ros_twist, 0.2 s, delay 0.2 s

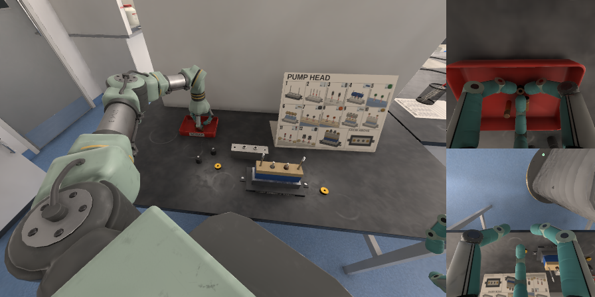R 326 -203 1032, 0 0 -100, 0 100 0, 41, tips 0 -29 146, 24 14 146, -24 14 146. L 543 523 828, 0 0 -100, 87 -49 0, 16, tips 0 16 132, 14 -8 133, -14 -8 132. Base. Head 37 46. Camera 90 49 1332, 56 42 -72, 60 -80 0

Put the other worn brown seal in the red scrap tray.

right_twist: {linear: {x: 0.000, y: 0.000, z: 0.000}, angular: {x: 0.00, y: 0.00, z: 0.00}}
right_gripper: {position: 0.041}
right_thumb: {thumb_x: 0.000, thumb_y: 0.000, thumb_z: 0.000}
right_index: {index_x: 0.000, index_y: 0.000, index_z: 0.000}
right_middle: {middle_x: 0.000, middle_y: 0.000, middle_z: 0.000}
left_twist: {linear: {x: 0.000, y: 0.000, z: 0.000}, angular: {x: 0.00, y: 0.00, z: 0.00}}
left_gripper: {position: 0.026}
left_thumb: {thumb_x: 0.000, thumb_y: 0.000, thumb_z: 0.000}
left_index: {index_x: 0.000, index_y: 0.000, index_z: 0.000}
left_middle: {middle_x: 0.000, middle_y: 0.000, middle_z: 0.000}
cmd_vel: {linear: {x: 0.000, y: 0.000}, angular: {z: 0.00}}
head: {pan: 0.00, tilt: 0.00}
